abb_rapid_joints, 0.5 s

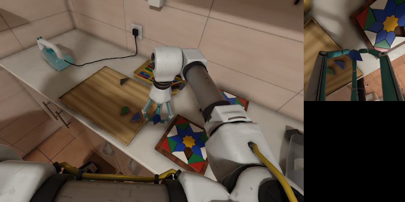R joints 78 65 -84 105 -97 87 17, 464 -286 72, 0 0 -100, -92 -39 0, 35, tips 0 -24 199, 21 12 200, -21 12 199. Torso joints 440. Base. Camera 144 -430 598, 56 31 -76, 54 -84 5
MoveAbsJ [78.3,64.5,-84.1,104.8,-96.6,86.6,17.2], vmax, fine, tool0;
g_MoveTo 34.7;
Set_thumb [0.0,-23.7,199.0];
Set_index [20.5,11.9,199.6];
Set_middle [-20.5,12.1,199.5];
Set_torso [439.7];
Set_base [0.0,0.0,0.0];

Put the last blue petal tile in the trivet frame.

MoveAbsJ [75.2,79.7,-82.9,101.1,-94.5,83.3,-6.2], vmax, fine, tool0;
g_MoveTo 19.8;
Set_thumb [0.0,-18.9,197.9];
Set_index [13.1,7.1,197.3];
Set_middle [-13.8,8.9,197.5];
Set_base [0.0,-0.1,0.0];
